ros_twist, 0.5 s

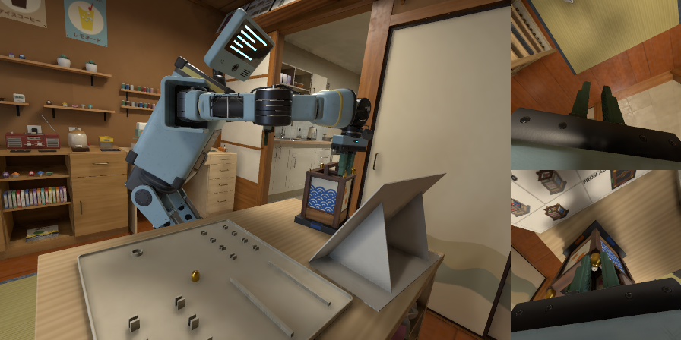R 601 -326 227, 0 0 -100, -93 -38 0, 17. L 380 434 239, 0 0 -100, -1 100 0, 20. Base. Camera 265 -1092 360, 4 98 -19, 100 -2 9

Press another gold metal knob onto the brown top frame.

right_twist: {linear: {x: 0.001, y: 0.000, z: -0.019}, angular: {x: 0.00, y: 0.00, z: 0.00}}
right_gripper: {position: 0.000}
left_twist: {linear: {x: 0.000, y: 0.000, z: 0.000}, angular: {x: 0.00, y: 0.00, z: 0.00}}
left_gripper: {position: 0.020}
cmd_vel: {linear: {x: 0.000, y: 0.000}, angular: {z: 0.000}}
